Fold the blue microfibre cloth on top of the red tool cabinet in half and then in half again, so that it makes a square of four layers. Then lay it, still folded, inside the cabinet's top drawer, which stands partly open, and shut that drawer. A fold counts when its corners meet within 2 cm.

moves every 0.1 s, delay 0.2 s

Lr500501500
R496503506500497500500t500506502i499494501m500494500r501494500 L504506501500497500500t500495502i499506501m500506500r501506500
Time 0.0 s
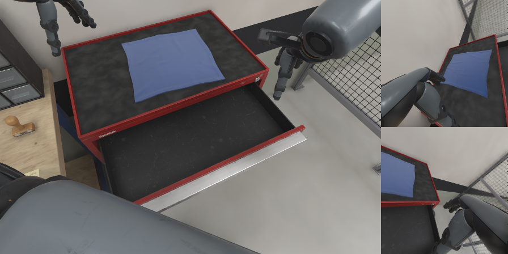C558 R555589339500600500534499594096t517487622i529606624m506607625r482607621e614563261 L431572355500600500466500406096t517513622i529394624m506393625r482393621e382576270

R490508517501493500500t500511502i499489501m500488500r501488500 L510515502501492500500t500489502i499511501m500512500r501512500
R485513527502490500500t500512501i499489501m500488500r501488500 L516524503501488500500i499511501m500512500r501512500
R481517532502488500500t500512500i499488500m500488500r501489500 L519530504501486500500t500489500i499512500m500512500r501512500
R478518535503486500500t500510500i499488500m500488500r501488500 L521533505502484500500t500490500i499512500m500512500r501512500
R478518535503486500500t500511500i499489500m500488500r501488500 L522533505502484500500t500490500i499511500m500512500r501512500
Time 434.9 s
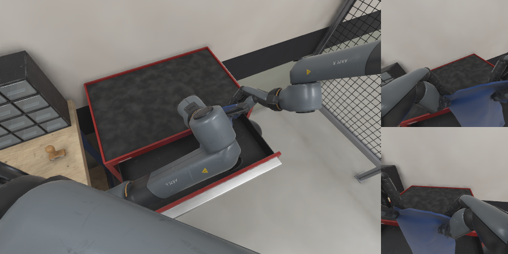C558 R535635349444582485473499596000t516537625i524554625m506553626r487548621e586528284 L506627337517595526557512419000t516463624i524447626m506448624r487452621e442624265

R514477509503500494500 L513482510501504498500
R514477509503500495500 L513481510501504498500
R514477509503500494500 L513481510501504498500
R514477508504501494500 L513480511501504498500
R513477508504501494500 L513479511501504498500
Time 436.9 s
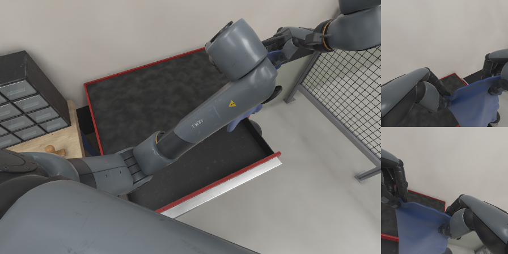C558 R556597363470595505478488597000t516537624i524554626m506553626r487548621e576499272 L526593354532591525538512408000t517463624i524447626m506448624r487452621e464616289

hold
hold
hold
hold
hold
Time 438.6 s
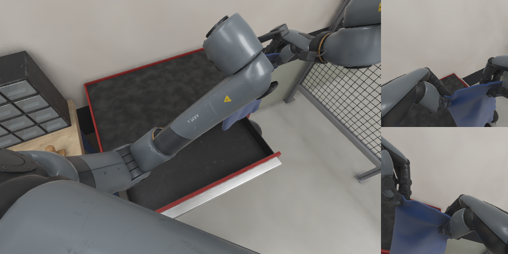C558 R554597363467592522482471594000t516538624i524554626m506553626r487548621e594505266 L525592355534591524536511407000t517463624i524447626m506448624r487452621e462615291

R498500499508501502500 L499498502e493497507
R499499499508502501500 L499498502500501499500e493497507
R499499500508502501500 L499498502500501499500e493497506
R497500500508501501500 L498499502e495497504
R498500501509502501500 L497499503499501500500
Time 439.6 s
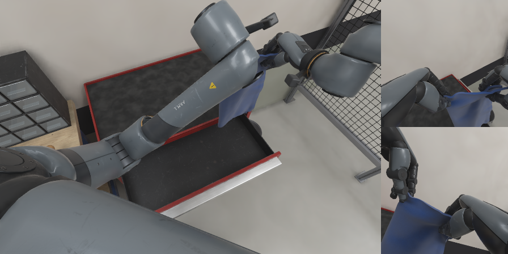C558 R551597366467581548490446584000t516538624i524555626m506554626r487548621e618540256 L522589360536591521531509405000t517463624i524447626m506448624r487452621e455612297

R482500522503501500500e490524517 L481500526499504499500e495497504
R481501521502501500500e487520519 L480500526499505499500e490497506
R481499521501501499500e484510521 L480500526499505500500e486494508
R478499520500501499500 L478499524499504500500
R476500520499501499500 L476499523499504499500
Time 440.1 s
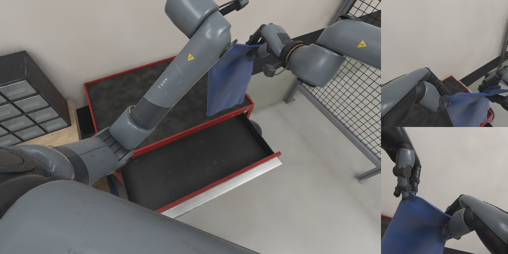C558 R543597377468579552491443581000t516538624i524555626m506554626r487548621e613551265 L514589373538591515523506403000t517463624i524447626m506448624r487452621e451610299

R476500519 L475500523499504499500
R475500518499500499500 L474501522499504500500
R475500517498501499500 L474500520499504500500
R475499516 L473500520500504500500
R474500516499501499500 L473500519500504500500
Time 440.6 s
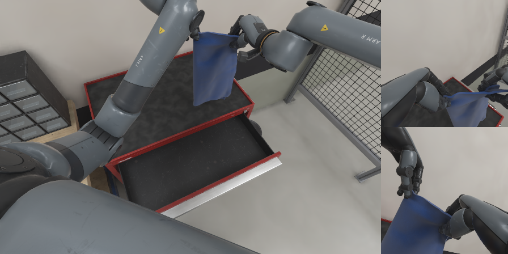C558 R530597388470581551491444583000t516538624i524555626m506554626r487548621e602551277 L501589386540591510515504401000t517463624i524447626m506449624r487452621e445608303

R473500516 L473500519499504500500
R473500515 L473500519499503500500
R475501515499501500500 L473501518499503500500
R476502514499501499500 L475502516
R477502512 L476503514500502500500
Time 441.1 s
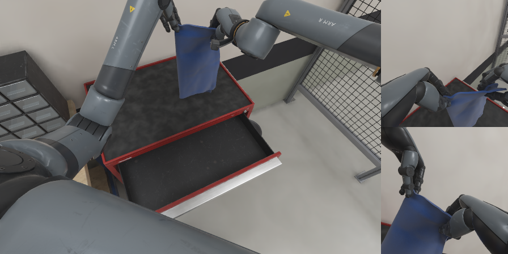C558 R516598397471582550491446584000t516538624i524555626m506554626r487548621e588551286 L486589396541591505508502400000t517463624i524447626m506449624r487452621e439604306

R478502510 L477503512500502500500
R479502509500500500500 L478503512500502500500
R480502509 L480503511499502500500
R481503509500501499500 L481503510499502500500
R483503508 L482502509
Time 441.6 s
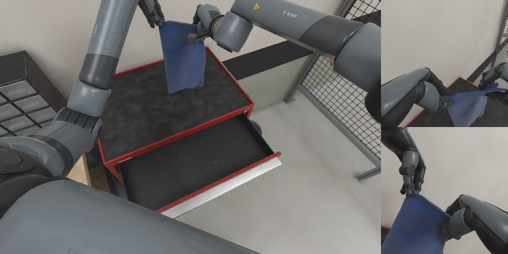C558 R503599403473583548491448585000t516538624i524555626m506554626r487548621e573551292 L473591404541591503503501400000t517463624i524447626m506449624r487452621e434601307

R484502506 L484503507500501500500
R486502505500500500500 L485502506500502501500
R487502505 L487502505
R489501505 L488502505500501500500
R490501504 L489502504
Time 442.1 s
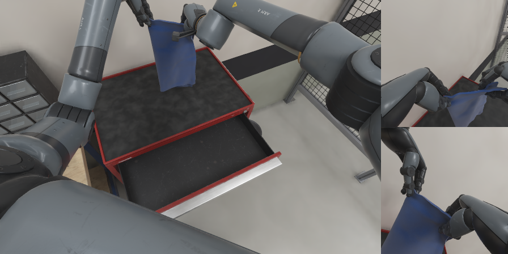C558 R494601407474584548491448585000t516538624i524554626m506554626r487548621e560552294 L464592409541591500500500400000t517463624i524447626m506449624r487452621e431598309

R491501503500501500500 L491501504
R493501502 L493501503500501500500
R496500501500500500500 L496501501
hold
hold
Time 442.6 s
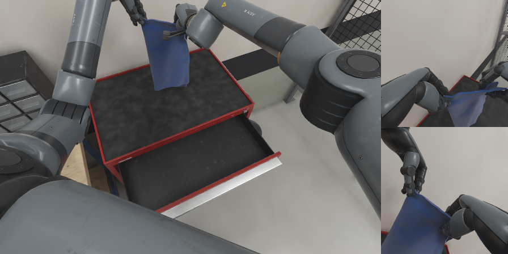C558 R489602409474584548492449586000t516538624i524554626m506554626r487548621e551554294 L458593411541591499498500400000t517463624i524447626m506449624r487452621e429596310

hold
hold
hold
hold
hold
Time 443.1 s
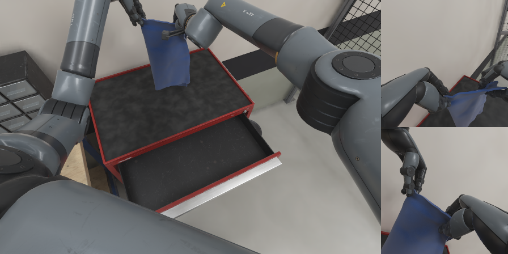C558 R488602409474584548492449585000t516538624i524554626m506554626r487548621e550554294 L458594411541591499498500400000t517463624i524447626m506449624r487452621e429596310

hold
hold
hold
hold
hold
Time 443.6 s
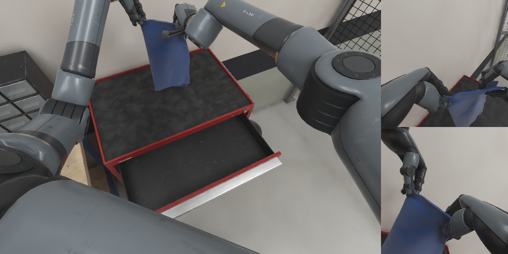C558 R488602409474584548492449585000t516538624i524554626m506554626r487548621e551554294 L458594411541591499498500400000t517463624i524447626m506449624r487452621e429596310

hold
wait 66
R500504498499500500500 L500503497
R500509495 L500508495
R500512492499500500500 L500512492499500501500
R501514489498500499500 L500514488
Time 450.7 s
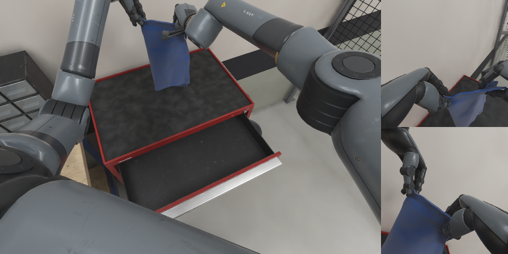C558 R488603409474584547492449586000t516538624i524554626m506554626r487548621e551554294 L458594411541591499498500400000t517463624i524447626m506449624r487452621e429597309

R501516484497500499500 L500515483
R500516479497501499500 L500515479
R500514476496501499500 L500515477
R500513475496501500500 L500515475
R500514475496501500500 L500514475
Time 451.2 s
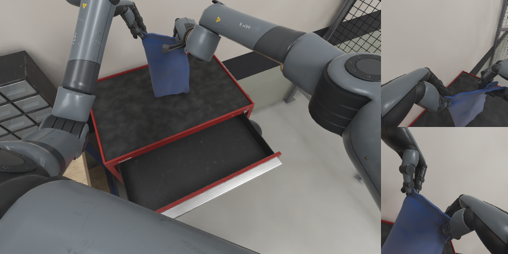C558 R488611402475586544492453588000t516538624i524554626m506554626r487548621e557555294 L458602403540592499498499400000t517463624i524447626m506449624r487452621e427603302

R500514476496500499500 L501514476
R501514476497500499500 L501514476
R500514475497500499500 L500514476500500501500
R500513474496500499500 L500513475
R500512475496501500500 L501512475
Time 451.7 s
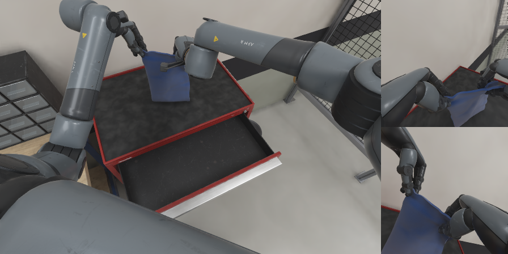C558 R489618389476589539493458590000t516538624i524554626m506554626r487548621e566557293 L458610390540592499498500400000t517463624i524447626m506449624r487452621e425612289

R500512476497501500500 L500511477499500501500
R500511478497500499500 L500511479
R500509481497500499500 L501510481500500501500
R500508483497500500500 L500508483
R500507484498500500500 L500506484
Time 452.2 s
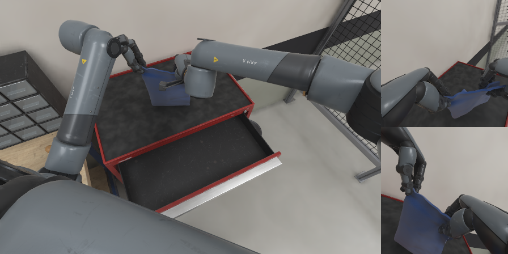C558 R488625376477591534493463593000t516538624i524554626m506554626r487548621e572558292 L458617378538592499499499400000t517463624i524447626m506449624r487452621e424617277

R500506485498500499500 L500506486
R500505488498500500500 L500505488499499501500
R500504490498500500500 L500504490
R500502494 L500503494
hold
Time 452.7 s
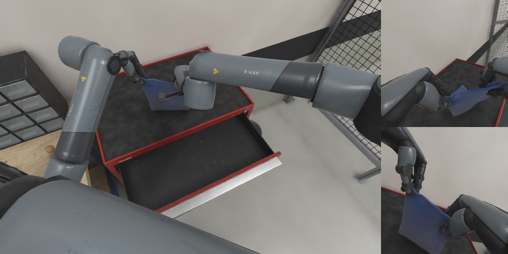C558 R489629368478592531493467594000t516538624i524554626m506554626r487548621e575559291 L458621370537593500500500400000t517463624i524447626m506449624r487452621e423619268

R500500500 L500500500
hold
hold
hold
hold
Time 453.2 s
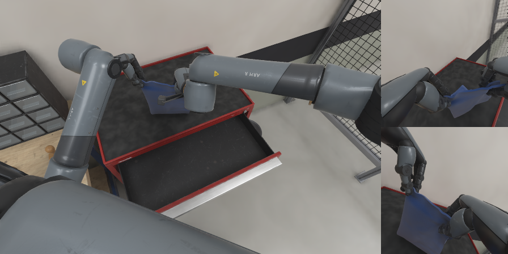C558 R489630366478593530493468594000t516538624i524554626m506554626r487548621e575559291 L458621368537593499500499400000t517463624i524447626m506449624r487452621e423620266

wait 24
R500504500e500506500 L500504500e497504499
R500512500e500514500 L500512500e497512499
R500520500e500520500 L500520500e499519499
R500523500e499522500 L500523500e500521498
R500522500e500521500 L500522500e500520498
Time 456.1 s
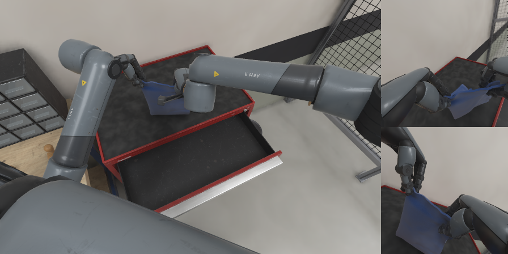C558 R488630366478593530493468594000t516538624i524554626m506554626r487548621e575559291 L458622368537593499500499400000t517463624i524447626m506449624r487452621e423618266

R501517500e500518500 L500517500e500520501
R501509499e501511500 L500508500e500513502
Le500505501
hold
hold
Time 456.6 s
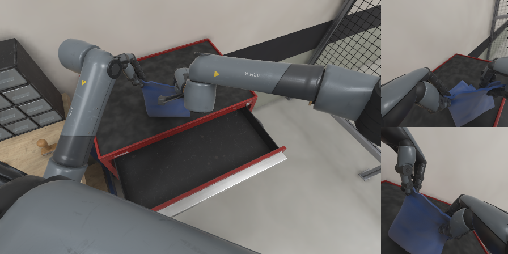C558 R489630366478593530493468594000t516538624i524554626m506554626r487548621e575560290 L458621368537593499500499400000t517463624i524447626m506449624r487452621e423619266

hold
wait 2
R500500500
R500498501 L500498500
R500493503501500500500 L500494503
R499488506 L500489506
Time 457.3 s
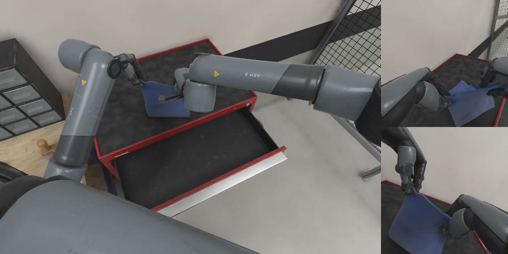C558 R489630366478593530493468594000t516538624i524554626m506554626r487548621e575560290 L458621368537593499500499400000t517463624i524447626m506449624r487452621e423619266

R500484509502500500500 L500485508501499500500
R500481511 L501481510
R502478513502499501500 L502477512500499500500
R503474513503499501500 L504474512500499500500
R506472513503499500500 L506472511501499500500
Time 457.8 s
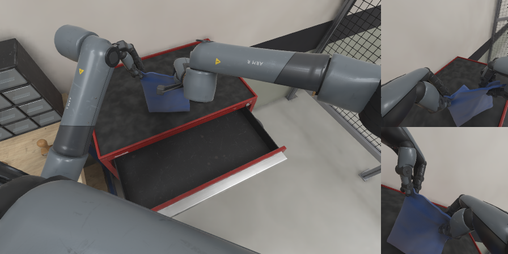C558 R488621370478592532493465594000t516538624i524554626m506554626r487548621e575556291 L459614372537593500501500400000t517463624i524447626m506449624r487452621e423618272

R508470512503499500500 L508470509501498500500
R510471509503499501500 L510470507500497500500
R512472508503498501500 L512472505500497500500
R512474508503498500500 L512474505501497500500
R512476508502499500500 L513476505501497500500
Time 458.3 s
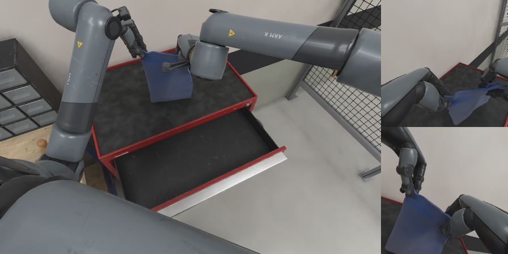C558 R492606377476590537491460591000t516538624i524554626m506554626r487548621e578549291 L463598377537593502505500400000t517463624i524447626m506449624r487452621e424614285

R512479507502499500500 L512478504501497500500
R511481507 L511480503500497500500
R511482506501499501500 L511482503500498500500
R511484505501499501500 L511484503501498500500
R510486505501499500500 L510487502
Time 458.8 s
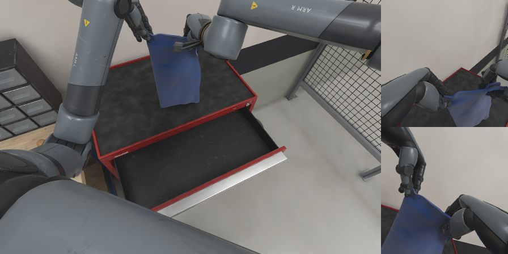C558 R498594381475588539489457590000t516538624i524554626m506554626r487548621e583542289 L469586380537593505511501401000t517463624i524447626m506449624r487452621e428609295

R508488504501499500500 L509489501500498500500
R507491503501499500500 L507490501
R505493502 L505492501
R503496501501500500500 L503496500
hold
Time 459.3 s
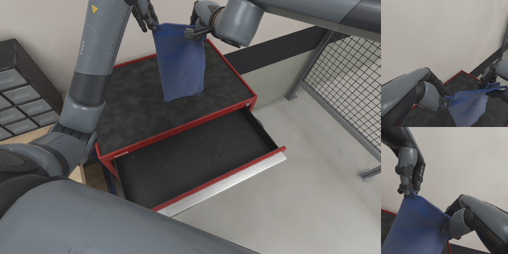C558 R503588383474588541488455589000t516538624i524554626m506554626r487548621e586538287 L473580381537593507514502401000t517463624i524447626m506448624r487452621e431605301

hold
L500499500
hold
hold
hold
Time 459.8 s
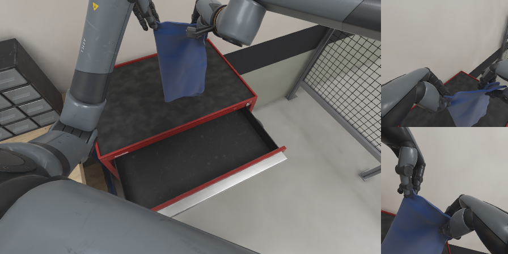C558 R504587384474587541488455588000t516538624i524554626m506554626r487548621e586538287 L474579381537593507513502401000t517463624i524447626m506448624r487452621e431605302

hold
hold
hold
hold
hold
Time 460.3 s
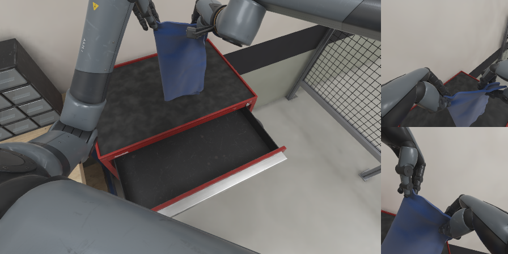C558 R504587384474587541488455588000t516538624i524554626m506554626r487548621e586538286 L474579381537593507513502401000t517463624i524447626m506448624r487452621e431605302

hold
hold
hold
hold
hold
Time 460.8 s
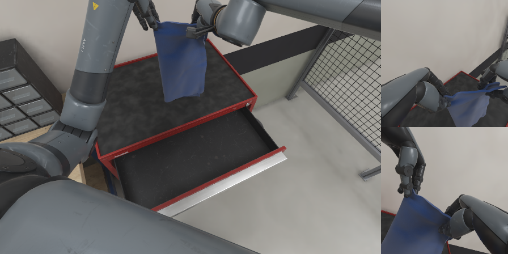C558 R503587384474587541488455588000t516538624i524554626m506554626r487548621e586538286 L474579381537593507513502401000t517463624i524447626m506448624r487452621e431605302

hold
hold
hold
hold
hold
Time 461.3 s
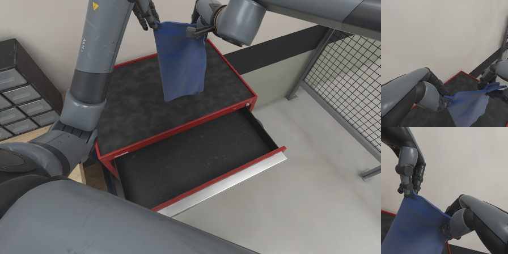C558 R503587384474587541488455588000t516538624i524554626m506554626r487548621e586538286 L474579381537593507513502401000t517463624i524447626m506448624r487452621e431605302

hold
hold
hold
hold
hold
hold
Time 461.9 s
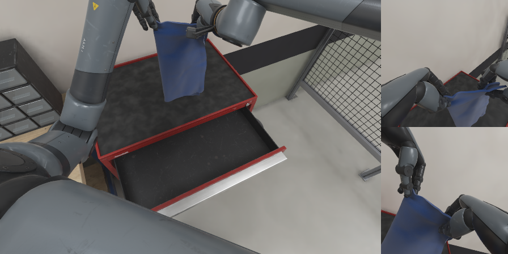C558 R503587384474587541488455588000t516538624i524554626m506554626r487548621e586538286 L474579381537593507513502401000t517463624i524447626m506448624r487452621e431605302

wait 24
R504499500 L504499498500499500500
R509498500500499500500 L509498497501498500500
R514497499 L514497496501498500500
R516496498501499501500 L517496495500498500500
R519496497 L520495494500497500500
R522496497500498500500 L523495493501496500500
